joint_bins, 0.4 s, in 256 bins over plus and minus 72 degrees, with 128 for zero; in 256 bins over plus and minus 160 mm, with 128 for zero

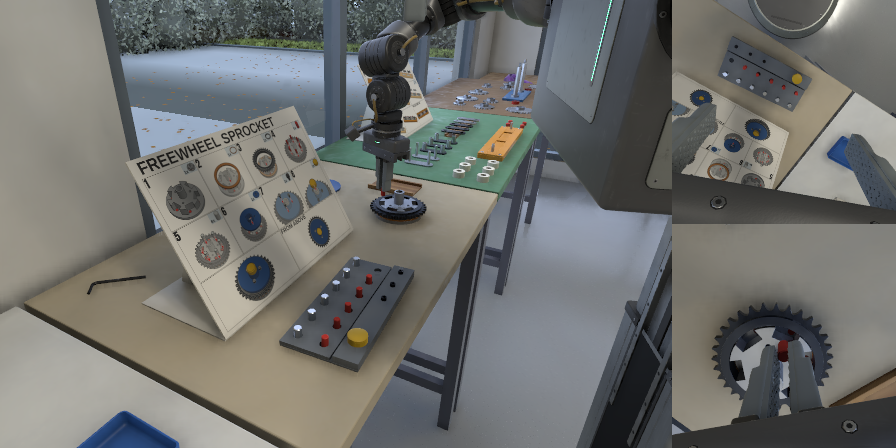R joints 91 62 -121 121 -63 -14 99, 378 -404 958, 0 0 -100, 72 -69 0, 9. L joints 138 7 -87 120 -69 45 -146, 316 15 1345, 0 0 -100, 0 100 0, 110. Torso joints 878. Base. Camera 296 588 1358, 17 -87 -45, -98 -19 0

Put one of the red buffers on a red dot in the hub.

125 129 128 125 131 127 124 0 128 127 128 128 128 128 129 255 128 128 128 128
